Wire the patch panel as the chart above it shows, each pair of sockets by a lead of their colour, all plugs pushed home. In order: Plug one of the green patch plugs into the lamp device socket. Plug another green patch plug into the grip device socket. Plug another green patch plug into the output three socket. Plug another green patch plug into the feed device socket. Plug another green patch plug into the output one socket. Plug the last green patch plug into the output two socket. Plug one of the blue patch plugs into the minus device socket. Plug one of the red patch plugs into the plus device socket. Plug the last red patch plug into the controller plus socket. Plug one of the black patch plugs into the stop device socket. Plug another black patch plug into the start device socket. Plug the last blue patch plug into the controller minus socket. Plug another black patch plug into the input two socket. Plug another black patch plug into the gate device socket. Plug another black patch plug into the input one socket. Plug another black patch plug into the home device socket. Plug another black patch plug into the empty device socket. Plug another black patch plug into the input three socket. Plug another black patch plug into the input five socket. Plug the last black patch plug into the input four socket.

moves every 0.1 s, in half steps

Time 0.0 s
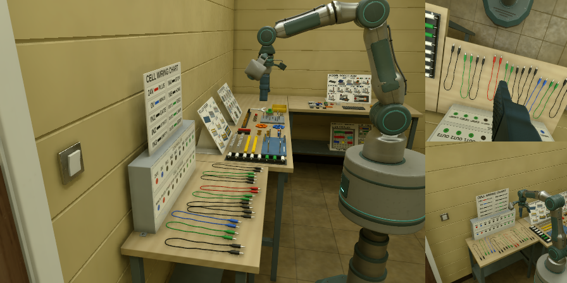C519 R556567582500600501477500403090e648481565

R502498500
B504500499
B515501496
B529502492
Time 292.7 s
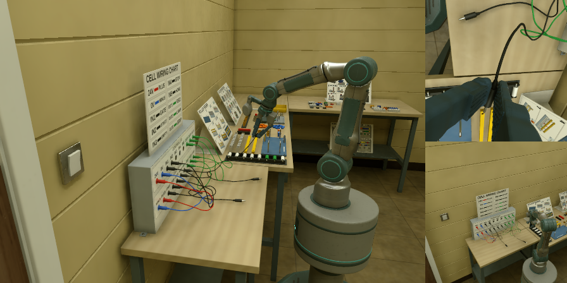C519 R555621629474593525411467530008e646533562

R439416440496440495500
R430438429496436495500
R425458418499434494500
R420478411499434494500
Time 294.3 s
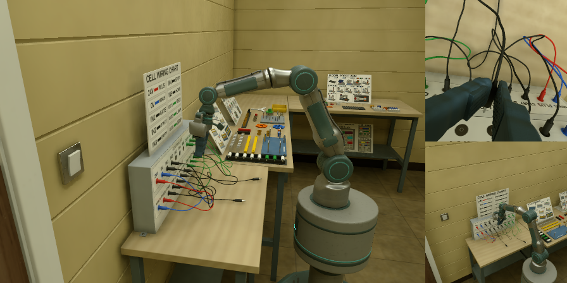C519 R486624561483598487478483404008e593542570

R441518469501484502500
R454510486499490502500
R467504499
R484500503
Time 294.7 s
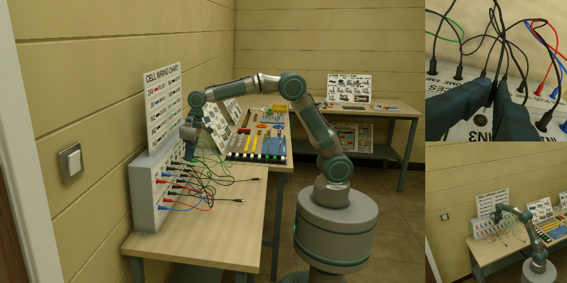C519 R477626559484598485484483403008e582548568

R496500503
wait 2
R502496502
hold
R502496502
R503496504
hold
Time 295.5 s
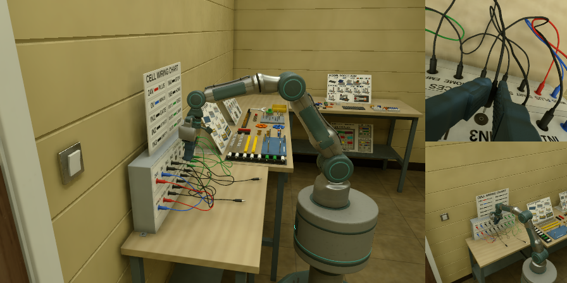C519 R476626559484598486484483403008e582549569

hold
hold
R496498501
R490498502500498502500
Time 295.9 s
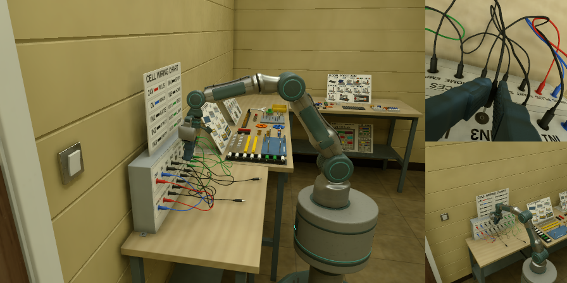C519 R476626559483598486484483403008e581549569

R488498502
R489498504500498502500
R489498504
R489498504
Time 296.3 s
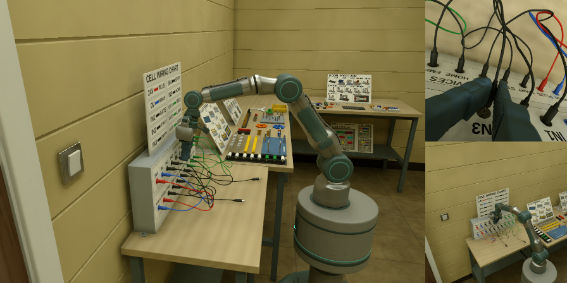C519 R472626560483597486486483402008e579551569

R494498503
hold
hold
R490498504
R482498503
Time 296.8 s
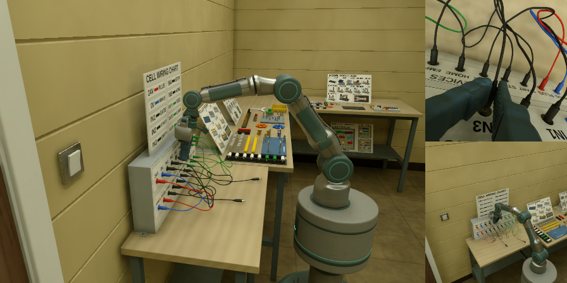C519 R471626560483597486486483402008e577552569

R480500503
R484500503
R488500502
hold
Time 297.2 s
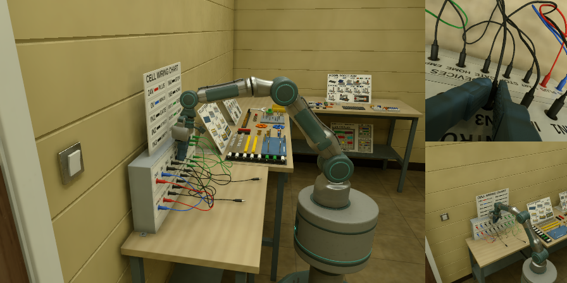C519 R469627560483598486485483403008e574554569

R498500500
R500498500
R502498500
hold
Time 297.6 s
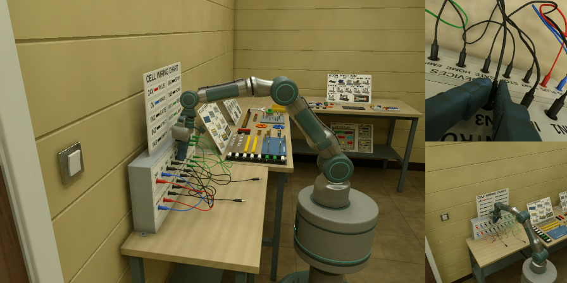C519 R469627560483597486486483403008e575553569

hold
R502498500500500500515
R502498500500500500509
hold
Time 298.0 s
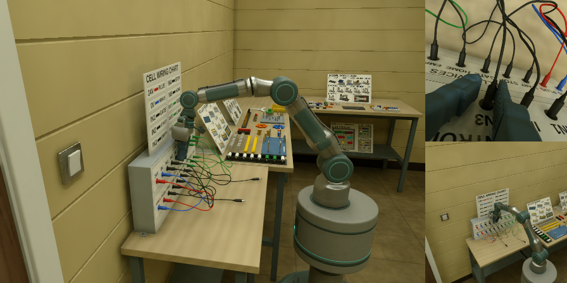C519 R469627560483598486486483402017e575553569

hold
R510486500500496500500
R524468500500490500500
R546458507498476500500
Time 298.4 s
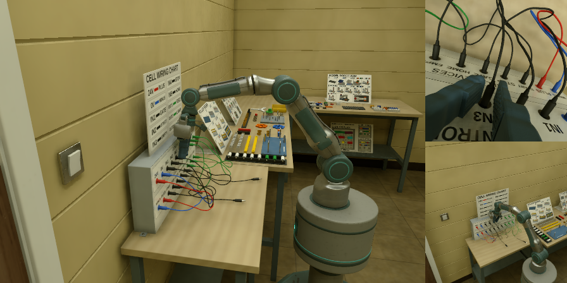C519 R472623560484598485491483402017e577552569

R570464521496456501500
R579478531496442498505
R578492533496436496500
R571504531497434496500
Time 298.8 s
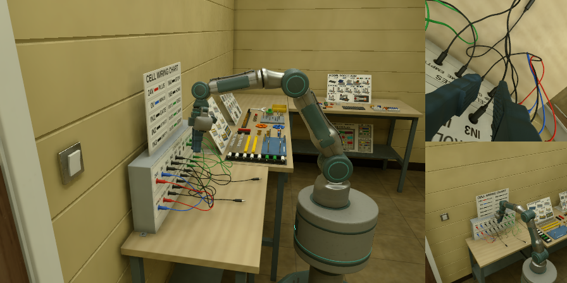C519 R487620566493597477532480407022e586546573

R568510533497434495497
R565510531498434495500
R561512530498434495500
R557516530499434494500
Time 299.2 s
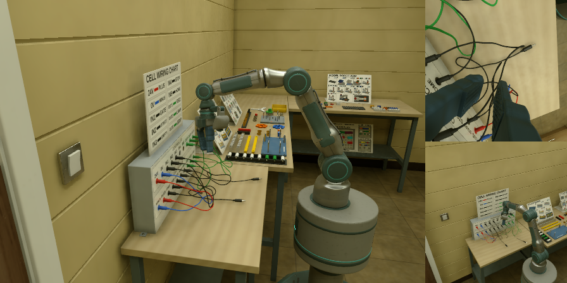C519 R500622572507597475572477434019e589545575

R554516530500434494500
R552516529500434494500
R552518527501434494500
R552518527502434495500
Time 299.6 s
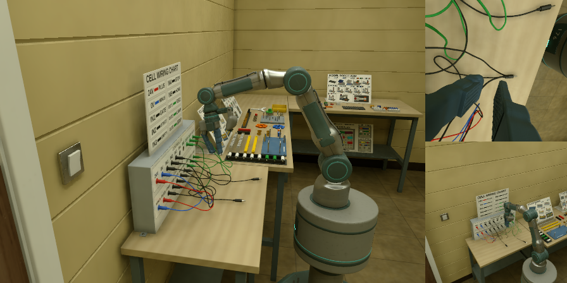C519 R511627578521596482594475476019e590544576

R551518528502434493500
R549520528503434493500
R549524527504434496500
R550524527502434496500
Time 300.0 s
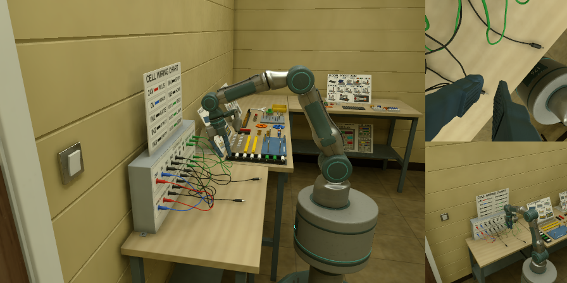C519 R522632584530595496593471522019e592543575

R546524529503434496500
R544524530505436497500
R544526529505436498500
R546528528505434498500
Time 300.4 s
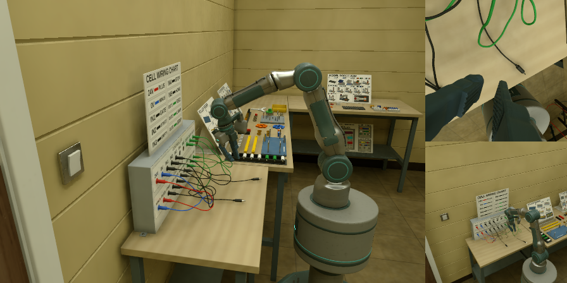C519 R532638590530594513571468563019e598540573

R544530527504434498500
R545530528504434498500
R546534530506434501500
R548538531506436501500
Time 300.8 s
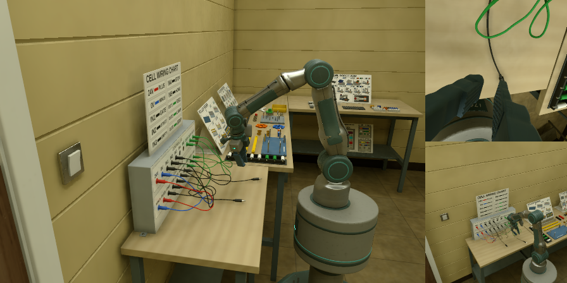C519 R541646596520593529533465588019e608537571

R548542530504436500500
R547548533504438501500
R548554535505442503500
R539554532504458502500
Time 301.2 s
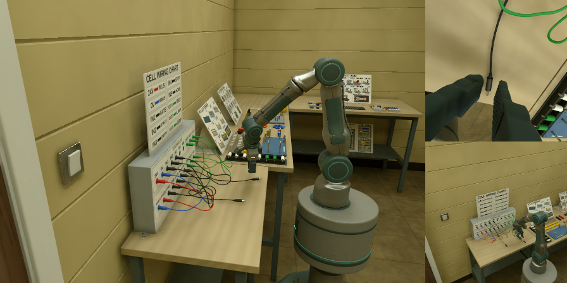C519 R551657604505592538492463592019e618534571

R524548522502478502500
R511536513
R506516505500498500500
hold
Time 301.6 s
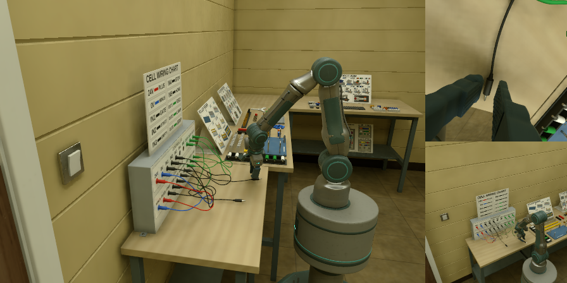C519 R553664606502592538486462592019e616535572

hold
hold
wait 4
R503510508500498500500
R506522517500496500500
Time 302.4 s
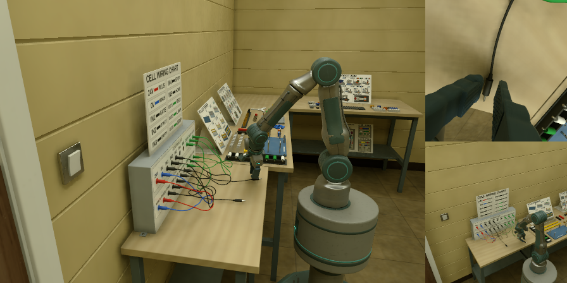C519 R554665607502592538486462591019e616535572

R506528517500496500500
R505526511
R501522504
R500518500500500502494
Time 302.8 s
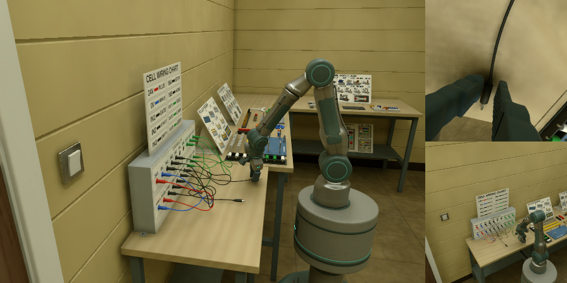C519 R554671609501592538484462591019e611536574

R500514498
R502512498500500500491
R502510498
R502508498
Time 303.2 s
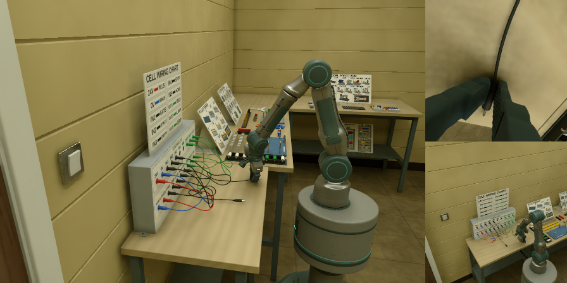C519 R554673609501592538484462591010e608537574

R502508498
R502510500500500500497
hold
R502512500498500500495
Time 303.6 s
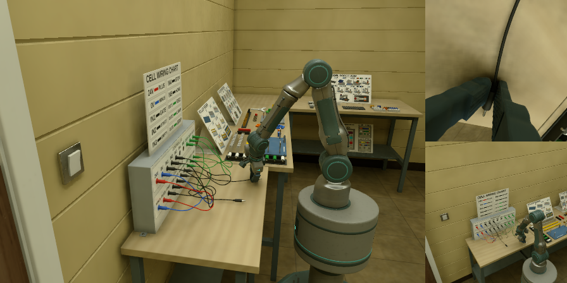C519 R554673609500592539485461591009e608537574

hold
R502510498
R502508498
R502504498
R502494498
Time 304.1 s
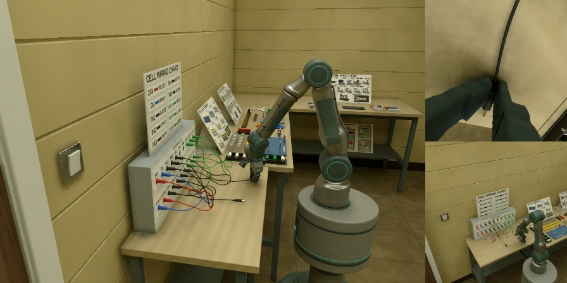C519 R554673609500592539485462591008e608537574

R503480496500498498500
R503460492
R501452490500500500500
R501468494
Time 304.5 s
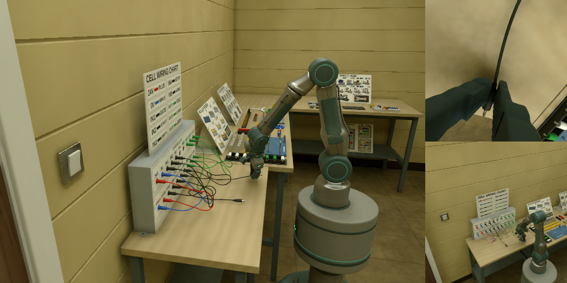C519 R554667608500592539484462591008e614535572

hold
R500498500
hold
R500492498500502500500
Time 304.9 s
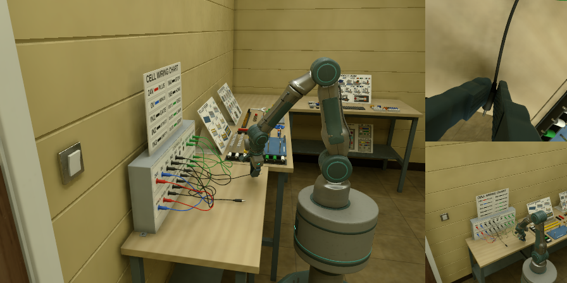C519 R554666608501592538484462591008e615535572

R489472492498512500500
R476448486496526499500
R474432483494544501500
R477430483492558502500
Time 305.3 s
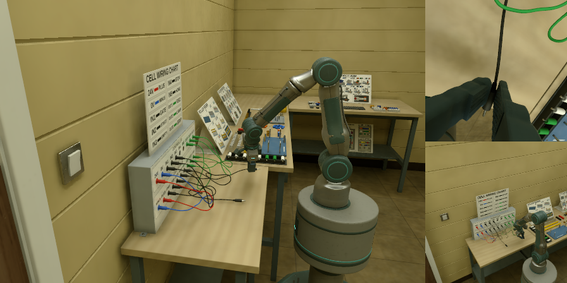C519 R549656605507593535502465593008e616535572

R481434481492566500500
R481440481492568501500
R480446483492568502500
R481448482491568504500
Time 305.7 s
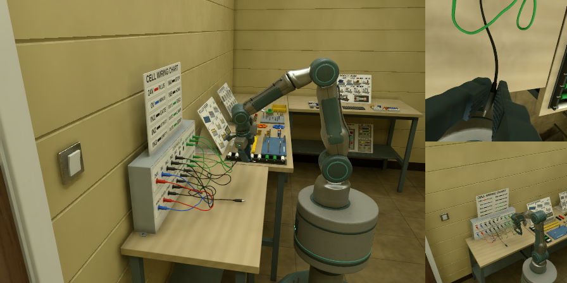C519 R545643601520595523547471583008e613535573

R480450482491568505500
R480454480494566505500
R479458482494566506500
R475458483494566508500
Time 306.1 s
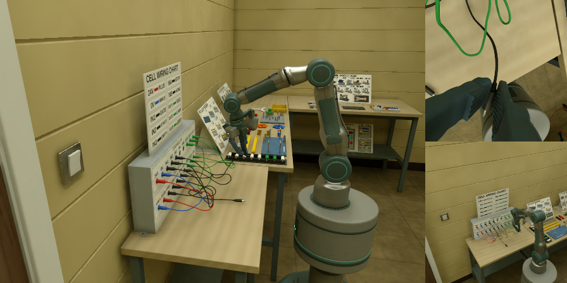C519 R539634596523597507582477552008e611536574

R473460483497566510500
R470464484499566508500
R465468483498566508500
R462472485498566510500
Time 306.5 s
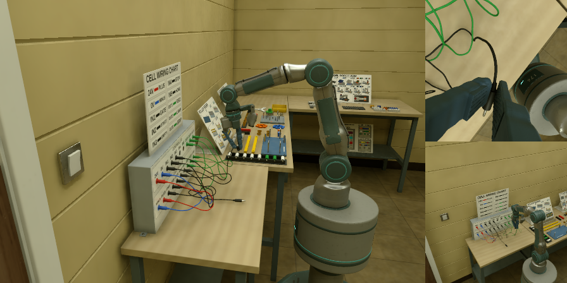C519 R532626593517598495598483506008e610536575

R459478486500566510500
R457480485501566510500
R453486487504566509500
R449488487505566509500
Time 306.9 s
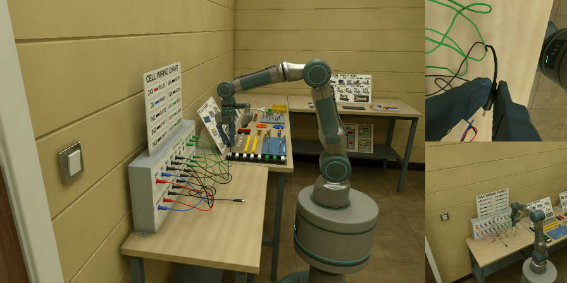C519 R522622590507599490590490458008e608537576

R450492488504566509500
R450494489505566508500
R449498488506566508500
R446502490507566507500
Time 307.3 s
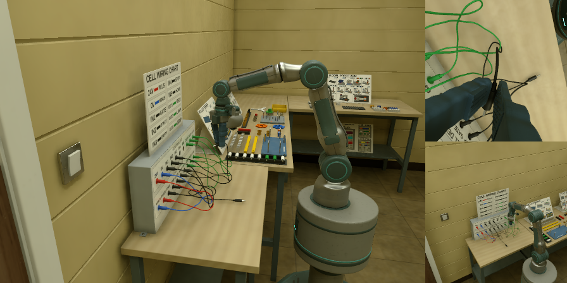C519 R511621588497600494560497420008e604538575

R444506491508566506500
R442508493507566504500
R437510491507566503500
R432512492510564503500
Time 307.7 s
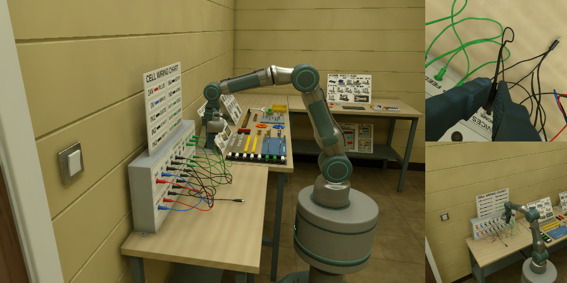C519 R498623587494600502514503401008e595542574

R432512494508554501500
R438510498506542502500
R452508503502524502500
R468504504
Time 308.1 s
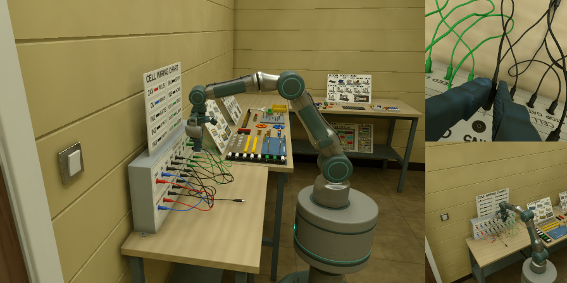C519 R484626586496600508483508402008e581549573

R485500507
hold
R502498502
hold
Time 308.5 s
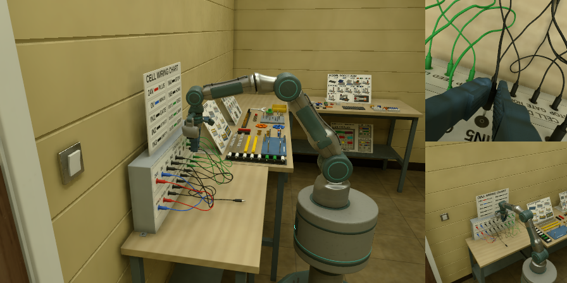C519 R482627587495600508483507402008e579550574

R502498500
R498498500
R494498501500498502500
R490500502
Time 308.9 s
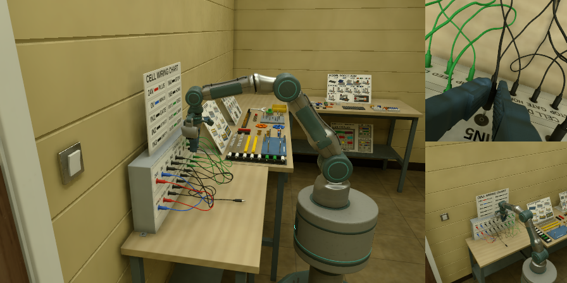C519 R481627587494600508483507402008e579551574

R490498502
R488496504
R490496504
R494498503
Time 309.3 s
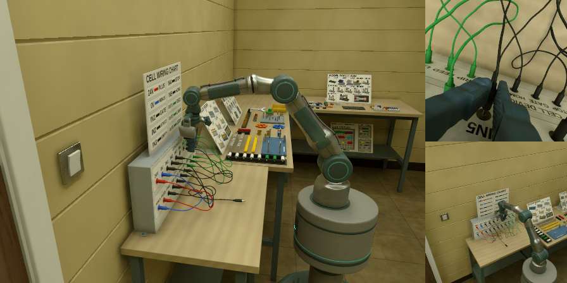C519 R478627588495600508483507402008e576552574

hold
hold
hold
R492498501
R482498503
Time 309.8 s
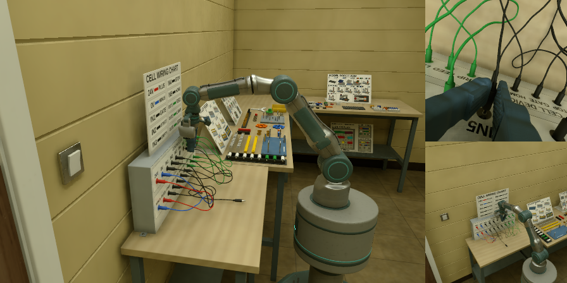C519 R477627588495600508483507402008e575553574

R480500503
R484500503
hold
hold
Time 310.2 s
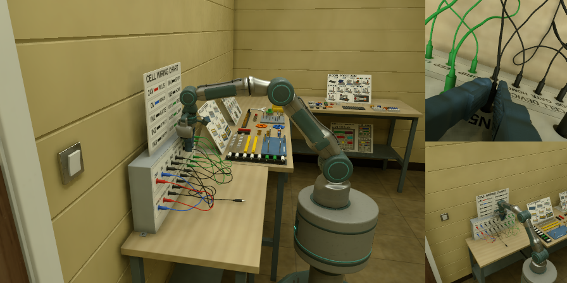C519 R475627588495600508483507402008e573555574

R498500498
R502500498
hold
hold
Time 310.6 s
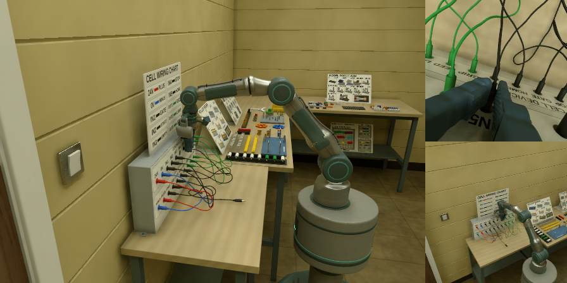C519 R475627588494599508483507402008e573555574

R502498498500500500514
R502498498500500500509
hold
hold
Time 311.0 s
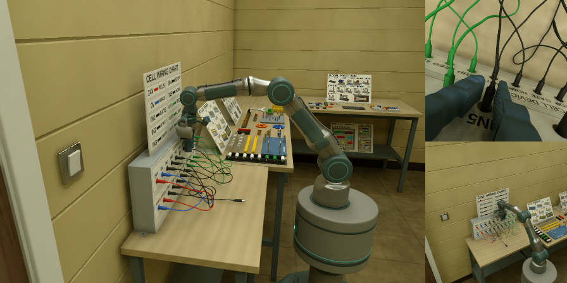C519 R475627588495599509483508402017e573555574

R506494501500498500500
R515480495498492500500
R530464485498482500500
R547464473496464501500
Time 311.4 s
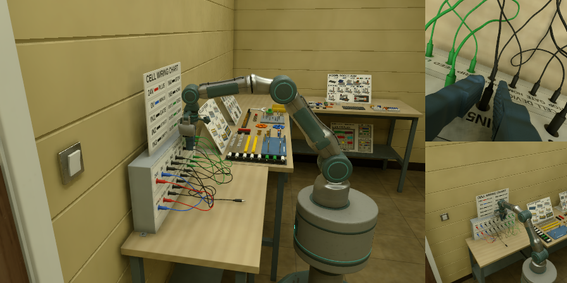C519 R478624586494600507490507401017e577552574

R557476464492446501504
R557490463490436498500
R554500463490436497500
R549508466491436496500
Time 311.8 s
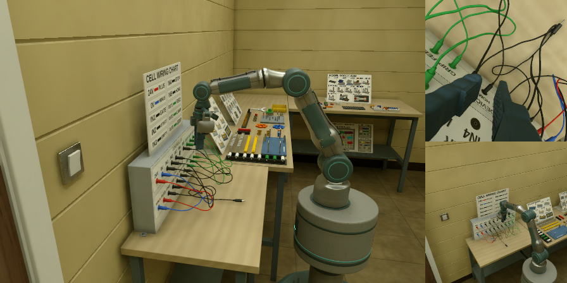C519 R489621578493600498533501406021e588545572

R547508470491436495500
R544510470492436494500
R543510470493436493500
R541512472494434492503
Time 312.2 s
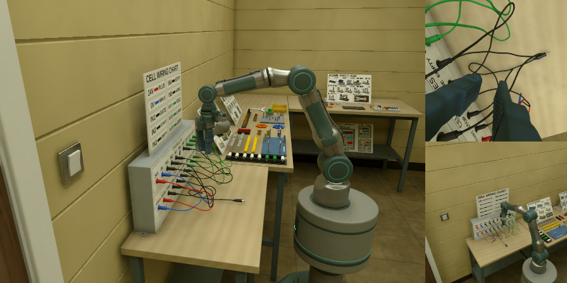C519 R498624571499600491573494432021e592543572

R539512474495434491503
R539514476496436491503
R540518477497436490494
R540518477498436490500
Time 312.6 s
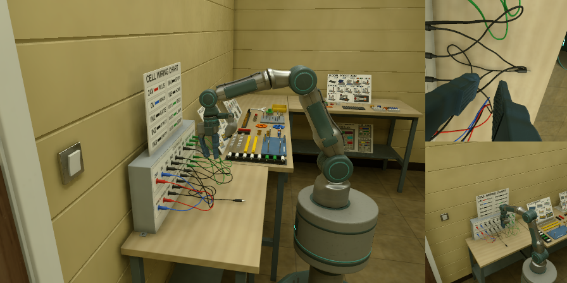C519 R506628566511599490596487474023e592543570

R537520477499436490500
R537520478500436490500
R535522481500436490500
R534524483501436490500
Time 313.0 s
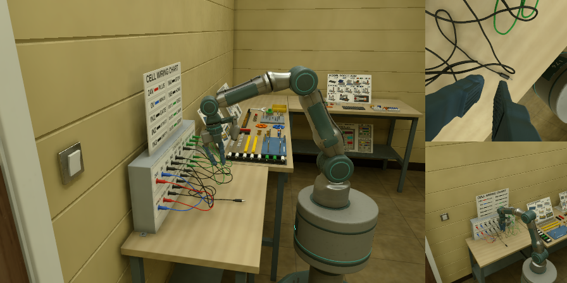C519 R514633561521598498596480521018e592543567

R532526482504436491500
R531528483505436491500
R530530483506436492500
R527534487507436493500
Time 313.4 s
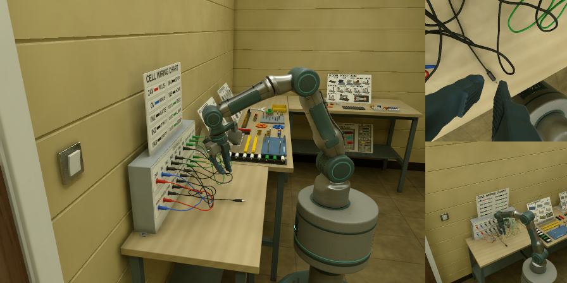C519 R521639557525596512573473562018e592543562

R526538487507436495500
R526546486507436496500
R525552486508436497500
R523560489508438498500
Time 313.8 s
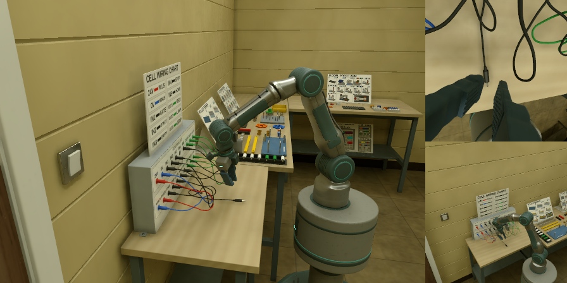C519 R526650554519594529535466587018e593543557

R520562491508444499500
R516558497504464499500
R511548504502484500500
R507526505
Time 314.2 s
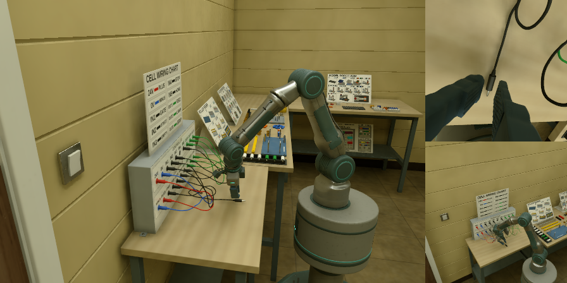C519 R529663553511592537508462592018e592544553

R504506501
hold
hold
R504508514
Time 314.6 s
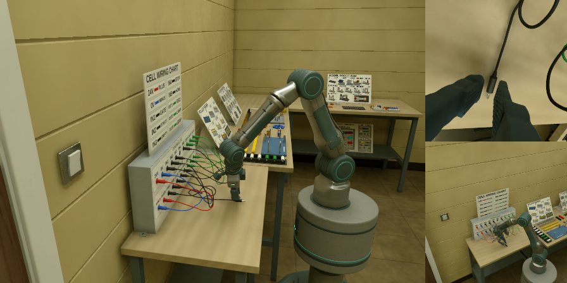C519 R529664553511592537508462592018e592544553

R505520524
R503526524
R504526516
R503524508
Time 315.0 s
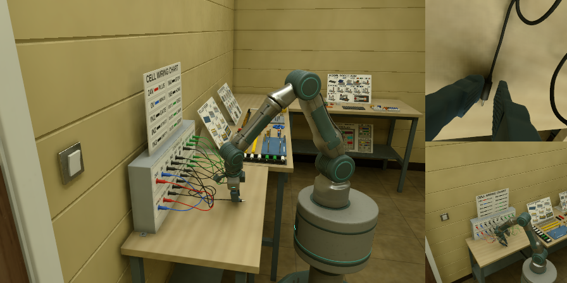C519 R530669557511592537509462592018e589545554

R502520504500500500495
R502514502
R502510502500500502493
R502508502
